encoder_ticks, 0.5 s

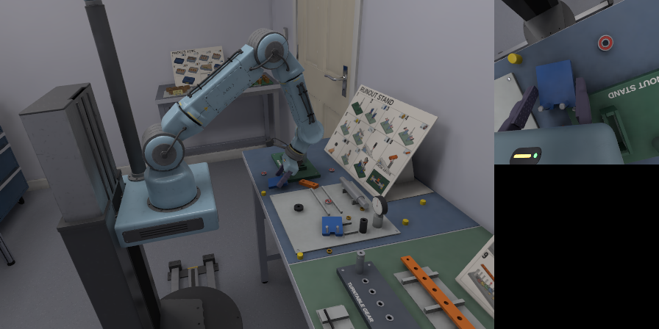R joints -6 50 5 110 -3 61 -6, 432 109 22, -54 15 -83, 21 98 4, 62. Torso joints 536. Base. Camera 165 -891 611, 13 88 -46, 98 -19 -8
1982,2620,2106,3298,2011,2738,1982,62,536,0,0,2048

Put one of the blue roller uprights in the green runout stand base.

1985,2621,2108,3304,2018,2726,1981,44,536,0,0,2048
